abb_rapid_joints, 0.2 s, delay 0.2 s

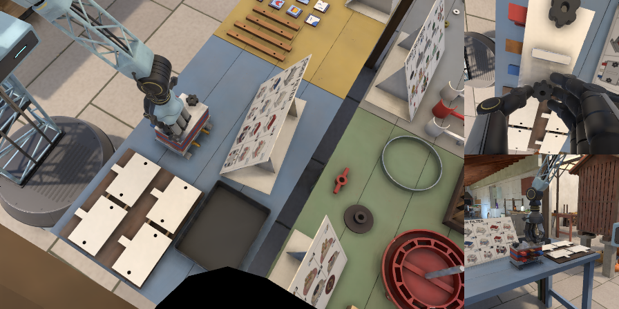R joints -12 39 6 106 -7 35 17, 683 179 144, 1 0 -100, 100 9 1, 35, tips 0 -28 175, 30 23 177, 0 30 179, -30 23 177. Torso joints 580. Base. Camera 1105 -264 1222, -16 38 -91, 89 45 3
MoveAbsJ [-11.8,39.0,5.7,106.0,-6.7,35.0,16.6], vmax, fine, tool0;
g_MoveTo 34.9;
Set_thumb [0.0,-28.3,175.1];
Set_index [30.3,23.3,176.8];
Set_middle [0.0,29.9,178.8];
Set_ring [-30.3,22.7,176.8];
Set_torso [579.6];
Set_base [0.0,0.0,0.0];

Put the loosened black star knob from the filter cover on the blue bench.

MoveAbsJ [-1.8,40.5,18.6,105.7,-19.9,37.0,-23.5], vmax, fine, tool0;
g_MoveTo 20.4;
Set_thumb [0.0,-20.1,173.0];
Set_index [30.3,23.0,176.9];
Set_middle [0.0,20.7,176.8];
Set_ring [-30.3,22.9,176.8];
